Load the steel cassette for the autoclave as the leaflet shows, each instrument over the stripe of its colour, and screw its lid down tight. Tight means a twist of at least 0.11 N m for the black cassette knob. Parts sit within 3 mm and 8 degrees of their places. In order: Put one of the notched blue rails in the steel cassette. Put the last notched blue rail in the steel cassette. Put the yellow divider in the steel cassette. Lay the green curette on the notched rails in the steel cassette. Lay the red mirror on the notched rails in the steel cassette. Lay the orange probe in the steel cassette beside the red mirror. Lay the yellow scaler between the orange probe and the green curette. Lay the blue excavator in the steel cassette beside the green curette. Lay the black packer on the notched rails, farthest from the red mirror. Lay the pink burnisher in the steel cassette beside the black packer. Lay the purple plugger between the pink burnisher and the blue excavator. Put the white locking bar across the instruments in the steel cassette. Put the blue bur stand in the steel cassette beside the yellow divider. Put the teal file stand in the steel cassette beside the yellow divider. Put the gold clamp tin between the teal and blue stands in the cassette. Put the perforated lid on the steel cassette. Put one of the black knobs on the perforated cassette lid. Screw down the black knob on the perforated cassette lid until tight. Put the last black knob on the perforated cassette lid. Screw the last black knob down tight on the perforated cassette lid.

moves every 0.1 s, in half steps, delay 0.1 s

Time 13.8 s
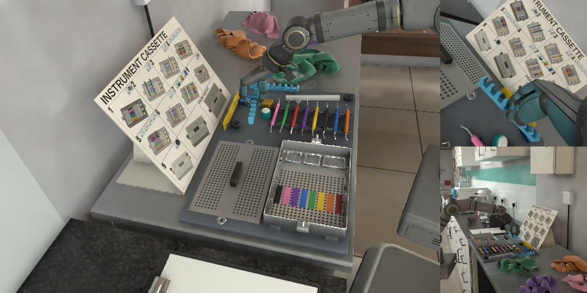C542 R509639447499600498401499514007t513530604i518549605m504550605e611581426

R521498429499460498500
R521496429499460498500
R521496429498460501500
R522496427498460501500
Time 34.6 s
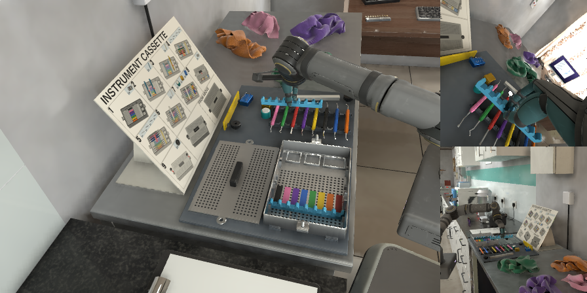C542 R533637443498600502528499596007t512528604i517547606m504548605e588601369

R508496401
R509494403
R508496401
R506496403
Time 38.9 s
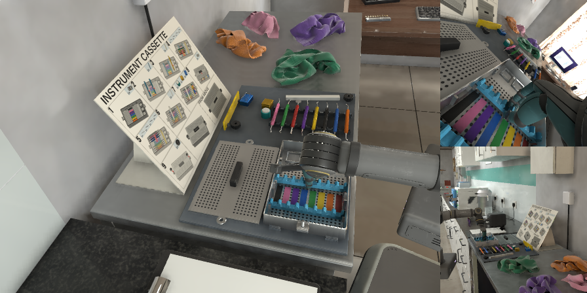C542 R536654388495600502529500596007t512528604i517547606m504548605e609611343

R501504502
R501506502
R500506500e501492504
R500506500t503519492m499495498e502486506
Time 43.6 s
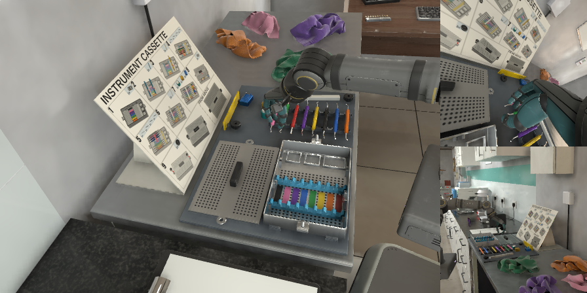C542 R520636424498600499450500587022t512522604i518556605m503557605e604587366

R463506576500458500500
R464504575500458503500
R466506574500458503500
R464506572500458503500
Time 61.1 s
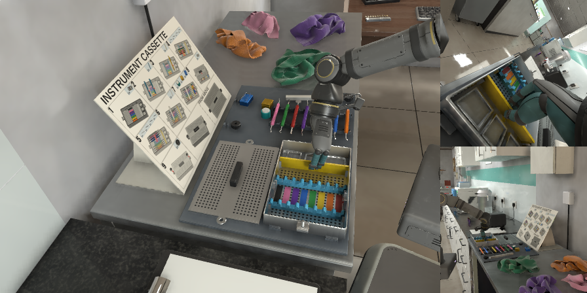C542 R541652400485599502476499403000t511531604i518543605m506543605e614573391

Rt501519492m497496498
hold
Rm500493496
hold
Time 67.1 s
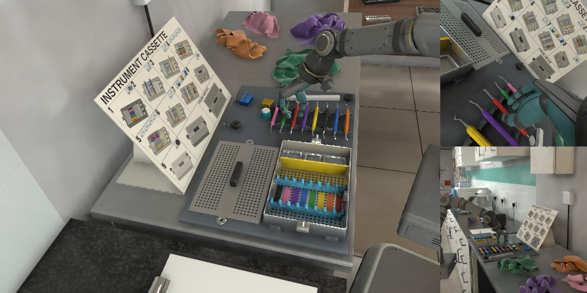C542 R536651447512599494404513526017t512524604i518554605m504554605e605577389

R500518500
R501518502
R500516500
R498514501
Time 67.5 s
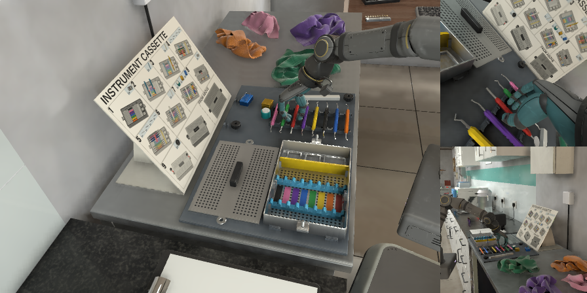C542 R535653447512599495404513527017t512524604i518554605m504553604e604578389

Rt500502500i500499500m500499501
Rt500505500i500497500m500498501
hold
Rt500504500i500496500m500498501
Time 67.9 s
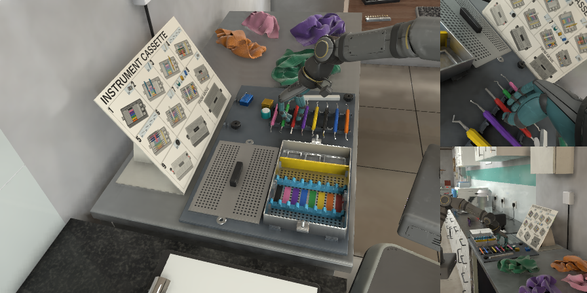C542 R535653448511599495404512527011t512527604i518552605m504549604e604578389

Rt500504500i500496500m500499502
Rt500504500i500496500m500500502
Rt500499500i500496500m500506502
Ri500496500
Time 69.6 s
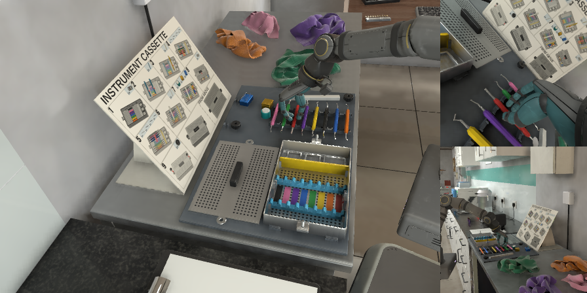C542 R535652447512599495404513527010t512526605i518549605m504548602e604578389

Rm500504502
hold
hold
R498498504501500504500
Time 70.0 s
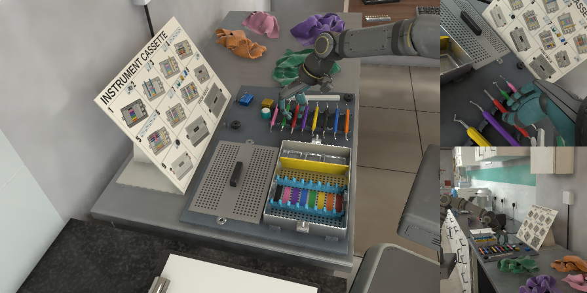C542 R535651447512599494405513527014t512525605i518552605m504552605e605578389

R496494508502500509500
R495492512505500515500
R493490516506500519500
R491494518505500522500
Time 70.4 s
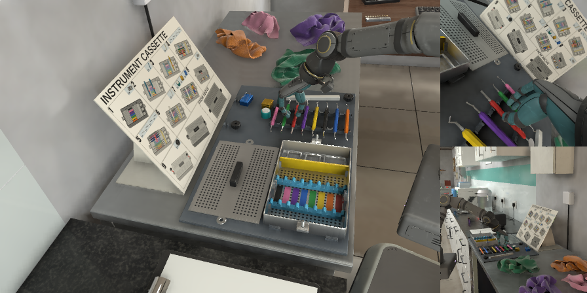C542 R535650448507600496404508527014t512525605i518552605m504552605e606577390

R490498519507500523500
R487502519507500523500
R487504519507500523500
R490502516506500519500
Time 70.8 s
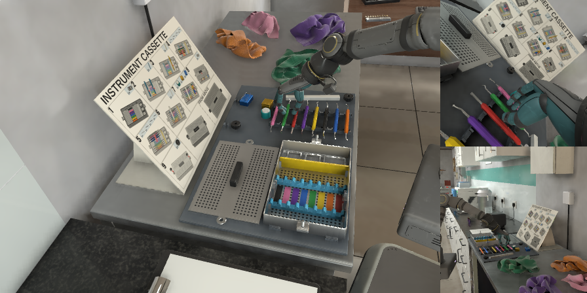C542 R532650452493600500404494527014t512525605i518552605m504552605e609575393

R495500512505500515500e514494520
R496500508e510496512
hold
R500500503
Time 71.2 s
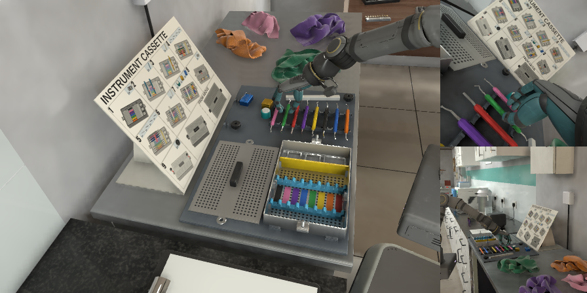C542 R531650453486599502405486526014t512525605i518552605m504552605e611574396

hold
hold
R501502502
R500506500
R498510501
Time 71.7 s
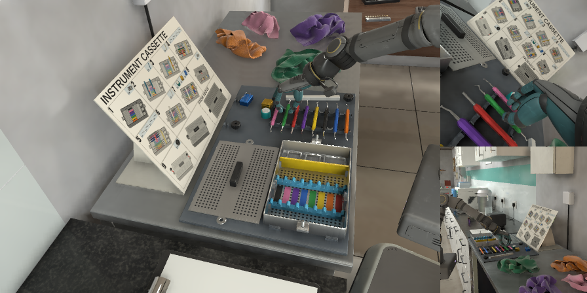C542 R531650453485599502405485526014t512525605i518552605m504552605e612574396

R498512501
R498512501
R500512500
R500512500
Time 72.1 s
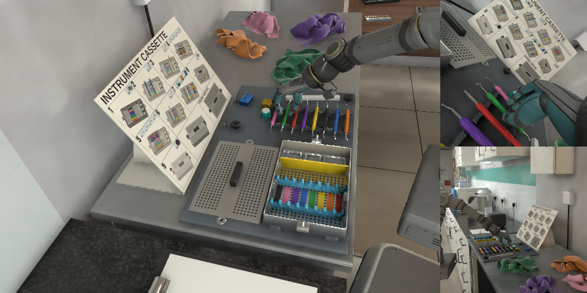C542 R531652453486599502405485526014t512525605i518552605m504552605e610574396

R501512502
R501510502
hold
hold
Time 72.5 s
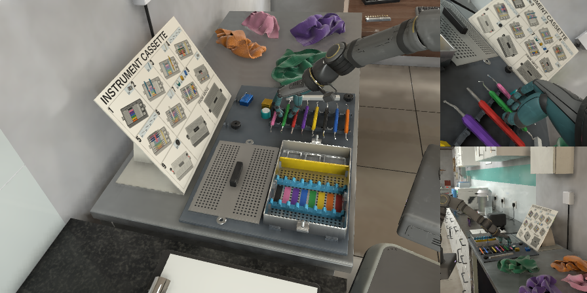C542 R531654453485599502405485526014t512525605i518552605m504552605e609575397

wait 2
Rt500506500i500496501m500496501
hold
Rt500506500i500495500m500496500
Rt500506500i500493500m499494500
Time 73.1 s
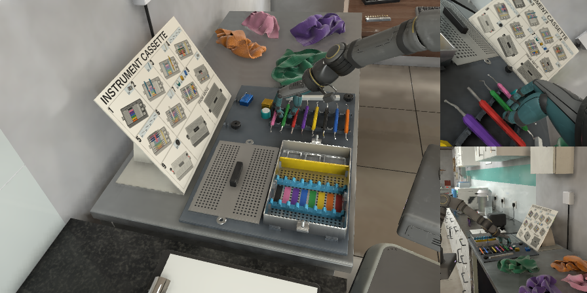C542 R531654453485599502405485526009t512529605i518550606m504550606e609575397

Rt501504499i499496499m500498499
Rt501510496i499492497m500497498
Rt502516493i499488494m500495496
Rt502518492
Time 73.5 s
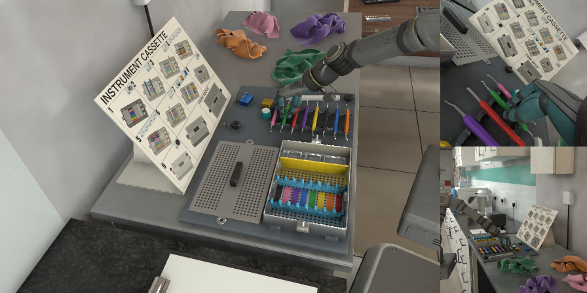C542 R531654453485599502405485526005t512530605i518547607m504548606e609575397

Rt502518493m500496498
Rt502517494
Rt502516494m501495498
hold
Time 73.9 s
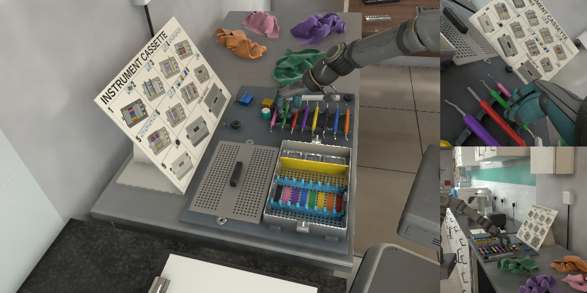C542 R531655453486599502405485526004t512531604i519547606m503548605e609575397

hold
R501492502
R501484502
R500470497
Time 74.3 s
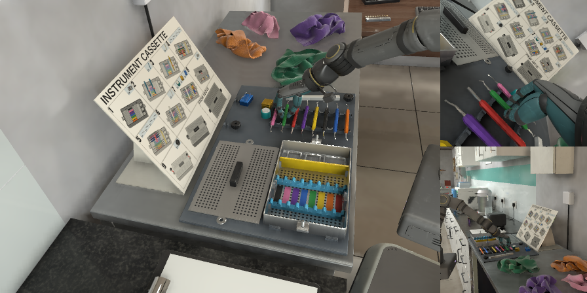C542 R531654453486599502405485526004t512531604i519547606m504548605e610575397

R501460492
R502446475
R503440458
R505450444
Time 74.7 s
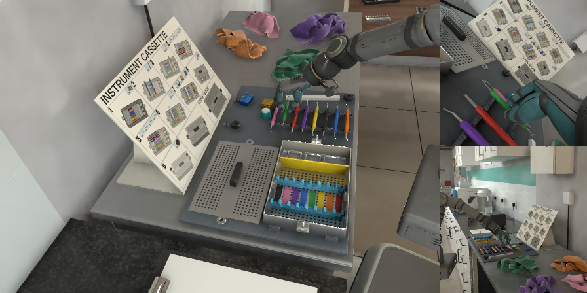C542 R531648452485599502405485526004t512531604i519547606m504548605e614573396

R505464438500502500500e576480522
R505482438499502498500e577486550
R503490445e571492568
R501492449
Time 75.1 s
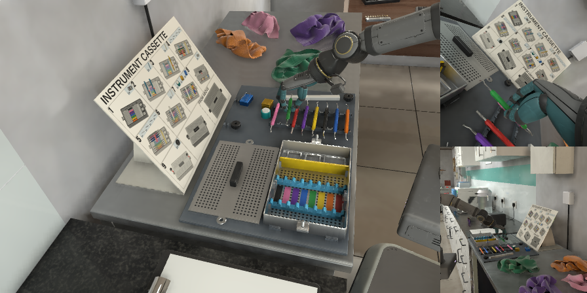C542 R532641441486599502405486527004t512531604i519547606m504548605e627569398

R501488455
R503490448
R505492435
R506496421
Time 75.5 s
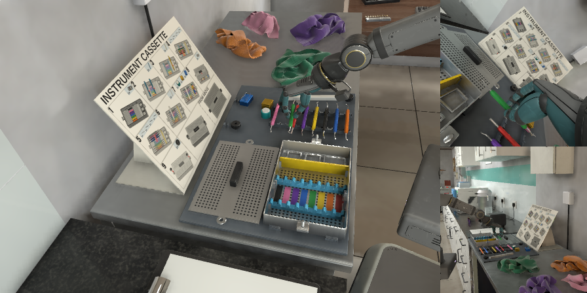C542 R532640433486599502405486527004t512531604i519547606m504548605e634569405

R507498413e525500502
R507500410e521502506
R506500408e515502508
R504498410e508500506
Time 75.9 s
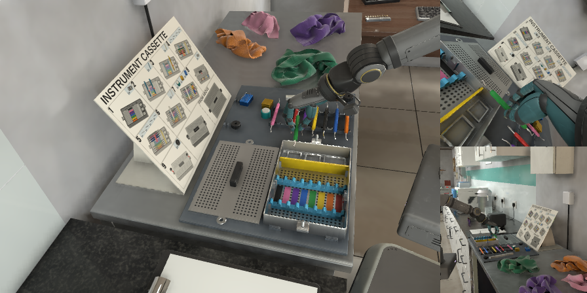C542 R533639418486599502405486527004t512531604i519547606m504548605e638569405

R503498411e501500504
R503500411e494500502
R504504410e488500502
R504508410e483498496
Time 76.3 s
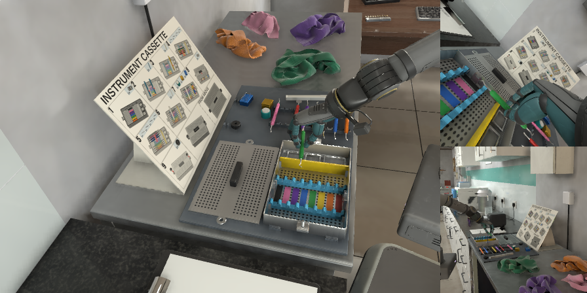C542 R534639403486599502405486527004t512531604i519547606m504548605e639569406

R506514411e478498490
R506522414e473498481
R506532421e472498474
R505538438e474500470
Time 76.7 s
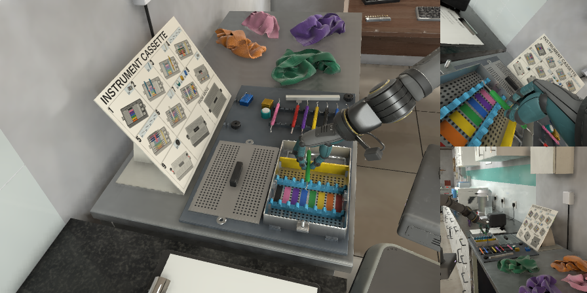C542 R535642387486599502405486527004t512531604i519547606m504548605e635569405

R505540459e478500468
R502532477e485500476
R502518490498500501500
hold
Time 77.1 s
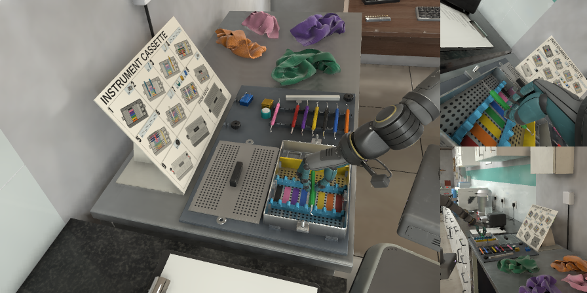C542 R536648378486599502405486527004t512531604i519547606m504548605e631569400

hold
hold
hold
R500500503502502499500
R500502500504504499500
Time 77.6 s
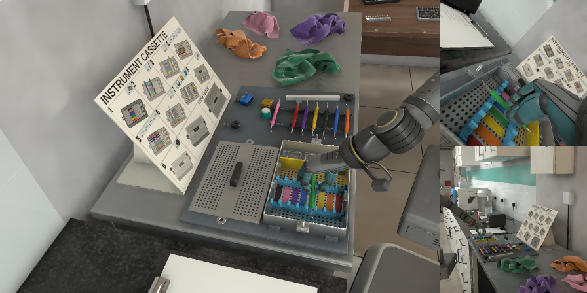C542 R536649378486599502405486527004t512531604i519547606m504548605e631569399

R500504500506506498500
R500506500507508499500
R500506500507508499500
R499506498507508499500
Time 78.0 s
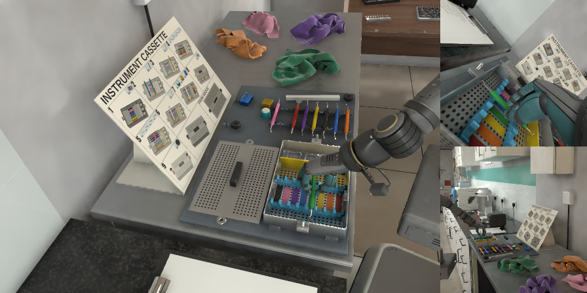C542 R536650378487599506406485530004t512531604i519547606m504548605e630569397

Rt503516494i498488495
R498506501
R500506503502502499500
R501508504
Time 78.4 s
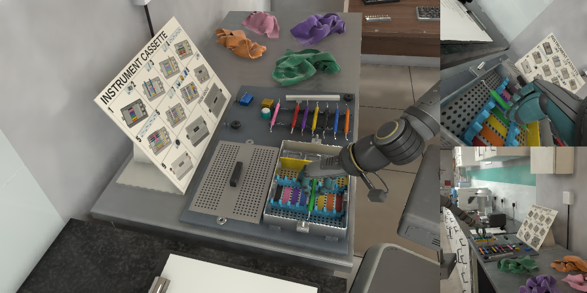C542 R536651377487599509407485533004t512531604i518547606m504548605e629569394

R500508503
R500508503
R500508503
R501506502
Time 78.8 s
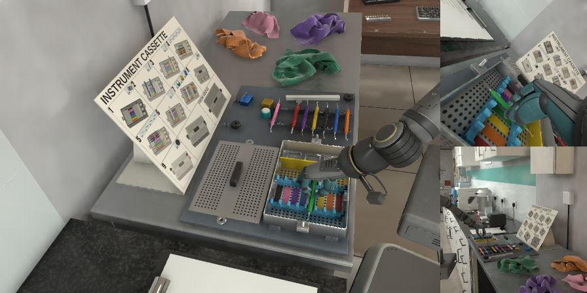C542 R536652378488599509407485533004t512531604i518547606m504548605e628569392

R501506502
hold
R500504503
R500504503
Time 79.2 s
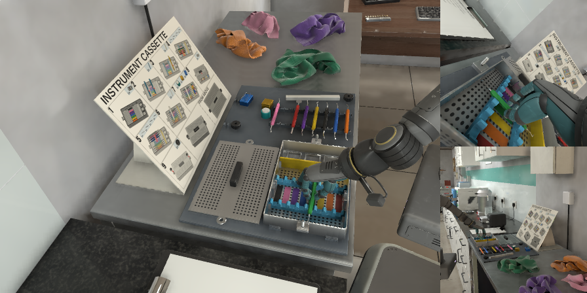C542 R536653378488599509407485533004t512531604i518547606m504548605e628570391

R500504503
R500504503
hold
R498506501
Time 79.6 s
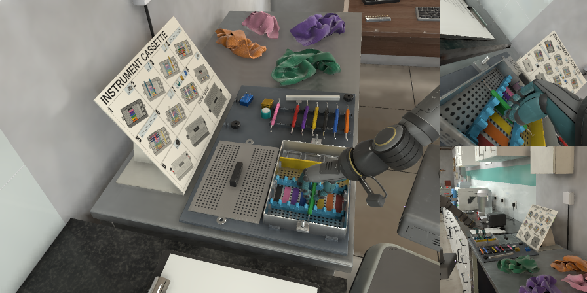C542 R536654378488599509407485533004t512531604i518547606m504548605e628570391

hold
R500500503
hold
R500500503
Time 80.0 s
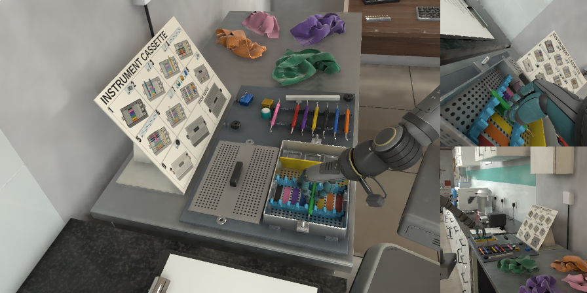C542 R536654378488599509407485533004t512531604i518547606m504548605e628570391

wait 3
Rt503514495i499490496m500496499
Rt501506498i500496498m500498499
Rt500499500i500501500m500501500
Rt500499500i500501500
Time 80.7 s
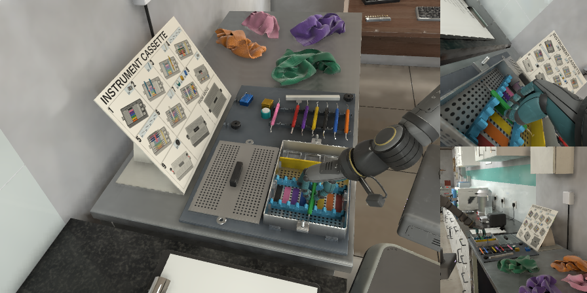C542 R536654378488599509407485533005t512531604i517548606m504549605e628570391

Rt500498500i500502500m500502500
Rt500498500i500502500m500502500
Rt500496500i500503500m500504500
Rt500497500m500502500
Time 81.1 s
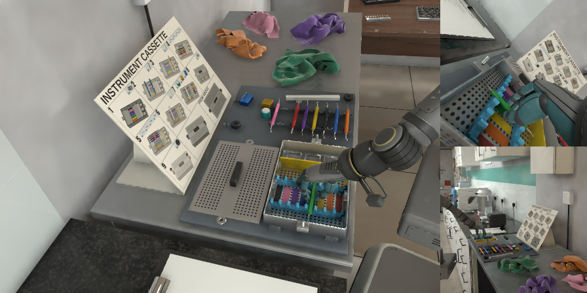C542 R536654378488599509407485533009t512528604i518550606m504551605e628570391

Ri500503500
Rt501499500
Ri500501500
R501492502
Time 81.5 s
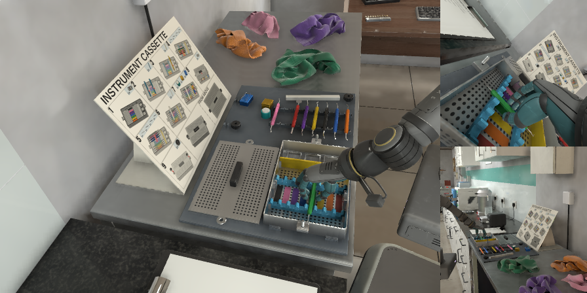C542 R536654378488599509407485533015t512526604i518553606m504553605e628570391

R501486502
R501478502
R503478500
R502482499
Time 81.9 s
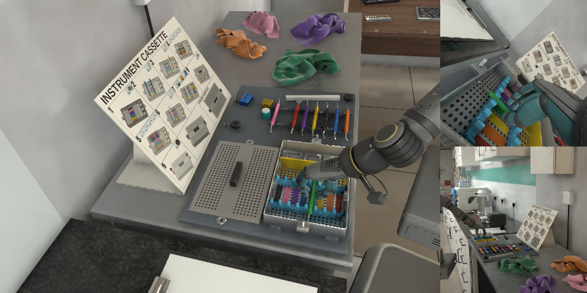C542 R536652378488599509407485533015t513526604i518553606m504553605e628569392

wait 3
R500500503
hold
hold
R499484511497500497500
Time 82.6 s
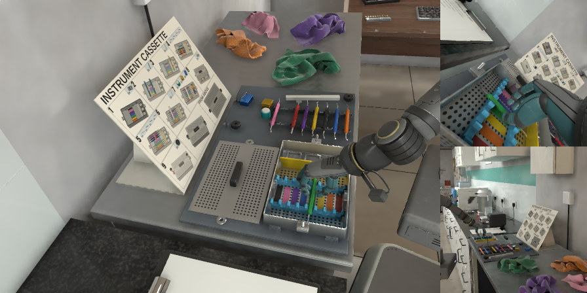C542 R536650377488599509407485533015t513526604i518553606m504553605e629569394

R499468524496500493500
R496458545494498487500e507500554
R496458564493498482500e507502560
R495466578490498479500
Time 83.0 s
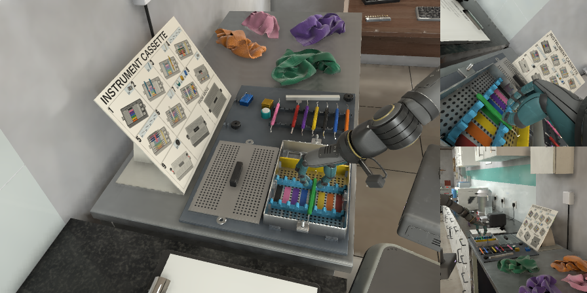C542 R536645382492599507406490533015t513525604i518553606m504553605e630569398

R494472586491500477500
R493480590489500475500
R494488592489498475500
R494494595489498475500
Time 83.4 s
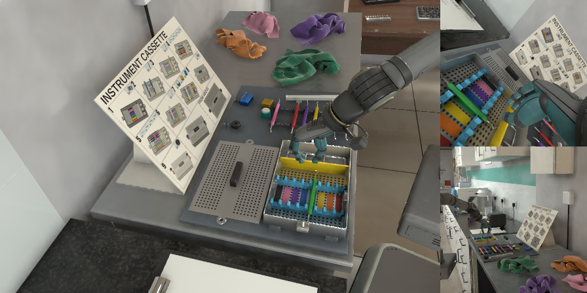C542 R535641396506600501406505533015t513525604i518553606m504553605e630570407

R492494596489498478500
R491496597491498477500
R491498597491498477500
R492504596489498475500
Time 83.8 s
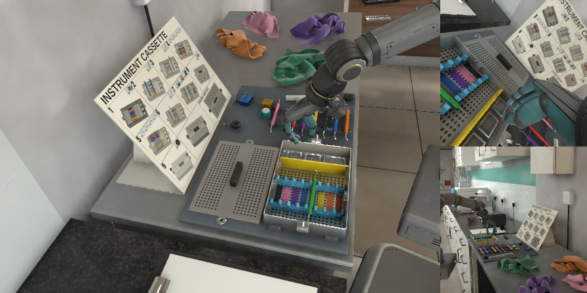C542 R534640411520598495407520531015t513525604i518553606m504553605e627571412

R492504596489500475500
R494506595491500477500
R494508595491500477500
R494514595492498478500
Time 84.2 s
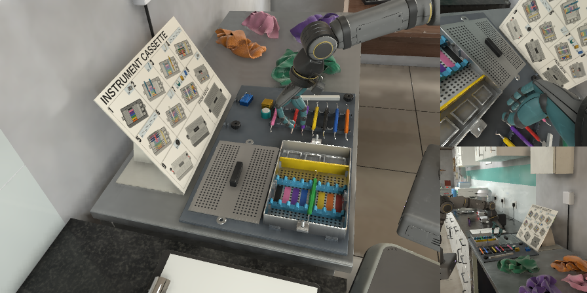C542 R533640427534594489411535528015t513525604i518553606m504553605e620577425

R494520592490498479500
R496532585493498482500
R497542574494500487500
R498544557
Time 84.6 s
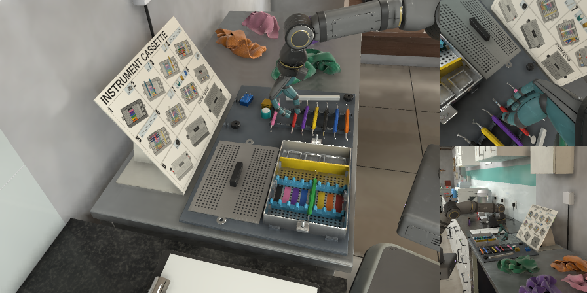C542 R533644442545588484415547525015t513525604i518553606m504553605e613585434

R498538538500500497500
R498524520
R499512508
hold
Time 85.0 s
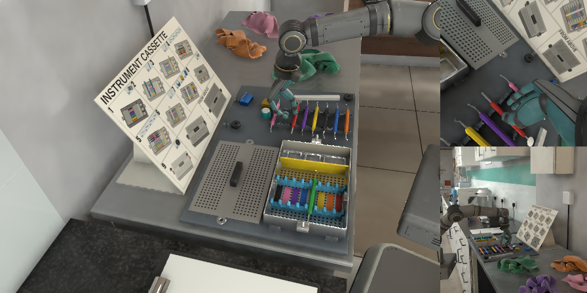C542 R532650448547587484417549525015t513525604i518553606m504553605e610590438

hold
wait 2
R503502500
R506504498
R507506499
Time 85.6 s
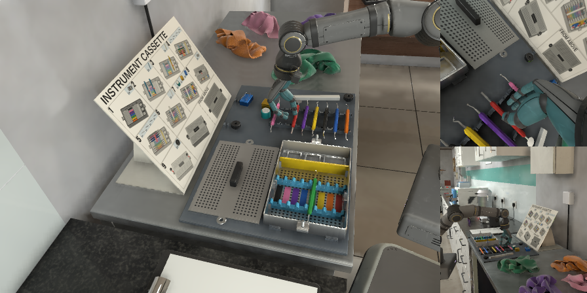C542 R533651448546587484417549525015t513525604i518553606m504553605e610590438

R507508499
R507508499
R507508499499500498500
R507508499
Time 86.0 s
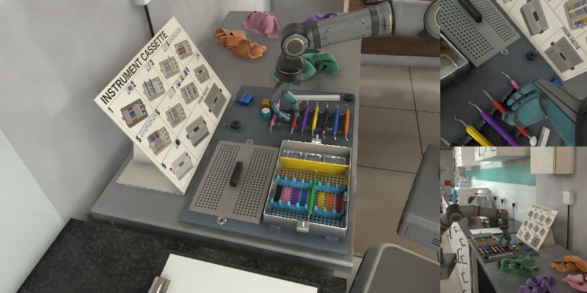C542 R534652448546587484417549525015t513525604i518553606m504553605e611590438

R507510499
R507510499
R507510499
R506510500
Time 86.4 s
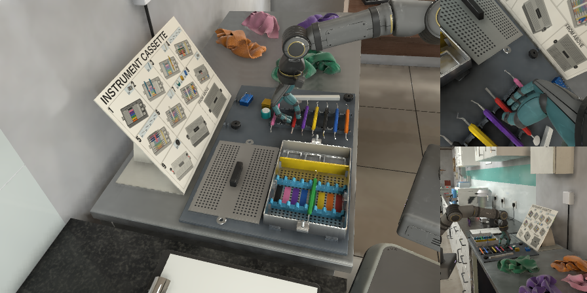C542 R535654448547587484417550525015t513525604i518553606m504553605e612589438

R504510499e505504506
hold
R503504500
hold
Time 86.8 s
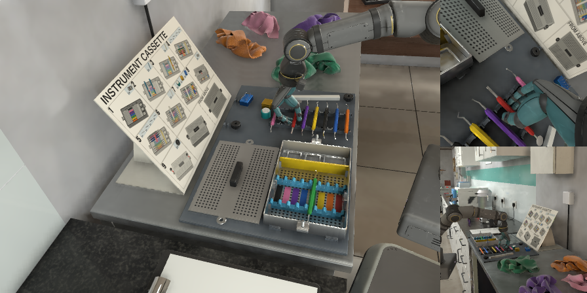C542 R535655447547587484417550525015t513525604i518553606m504553605e612590439

hold
R500500500
hold
Rt500505500i500494500m500495500
hold
Rt500505500i500494500m500495500
Rt500505500i500493500m500495500
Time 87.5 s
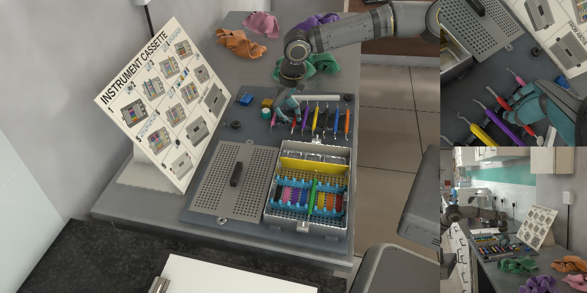C542 R536655447547587484417550525008t513529605i518549606m504549605e613590439

Rt500503499i500496499m500499499
Rt501509497i499493497m500497498
Rt502515494i499489494m500496497
Rt502518493m500496498
